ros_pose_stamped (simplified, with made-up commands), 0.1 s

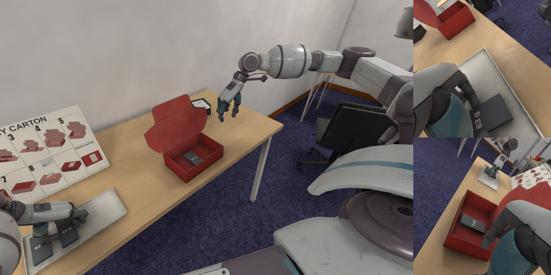R 689 -101 994, 0 0 -100, 7 100 0, 30, tips 22 23 153, 22 93 155, 9 54 93. L 685 635 824, 0 4 -100, -7 100 4, 27, tips 24 -25 134, 25 -90 134, 9 -55 92. Base. Camera 144 453 1480, 62 -48 -62, -62 -78 -1
right_pose: {position: {x: 0.6889, y: -0.1014, z: 0.9943}, orientation: {x: 0.037, y: 0.999, z: 0.002, w: 0.001}}
right_gripper: {position: 0.0304}
right_thumb: {thumb_x: 0.0215, thumb_y: 0.0227, thumb_z: 0.1528}
right_index: {index_x: 0.0219, index_y: 0.0931, index_z: 0.1546}
right_middle: {middle_x: 0.0088, middle_y: 0.0540, middle_z: 0.0927}
left_pose: {position: {x: 0.6846, y: 0.6355, z: 0.8244}, orientation: {x: -0.035, y: 0.999, z: 0.021, w: 0.002}}
left_gripper: {position: 0.0266}
left_thumb: {thumb_x: 0.0240, thumb_y: -0.0253, thumb_z: 0.1341}
left_index: {index_x: 0.0248, index_y: -0.0899, index_z: 0.1345}
left_middle: {middle_x: 0.0087, middle_y: -0.0545, middle_z: 0.0922}
base: {forward: 0.0000, left: 0.0000, turn_left: 0.000}

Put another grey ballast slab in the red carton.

right_pose: {position: {x: 0.6896, y: -0.1007, z: 0.9939}, orientation: {x: 0.037, y: 0.999, z: 0.002, w: 0.001}}
right_thumb: {thumb_x: 0.0217, thumb_y: 0.0234, thumb_z: 0.1526}
right_middle: {middle_x: 0.0088, middle_y: 0.0544, middle_z: 0.0921}
left_pose: {position: {x: 0.6844, y: 0.6368, z: 0.8224}, orientation: {x: -0.035, y: 0.999, z: 0.019, w: 0.001}}
left_gripper: {position: 0.0099}
left_thumb: {thumb_x: 0.0240, thumb_y: -0.0306, thumb_z: 0.1345}
left_index: {index_x: 0.0258, index_y: -0.0841, index_z: 0.1336}
left_middle: {middle_x: 0.0087, middle_y: -0.0535, middle_z: 0.0887}
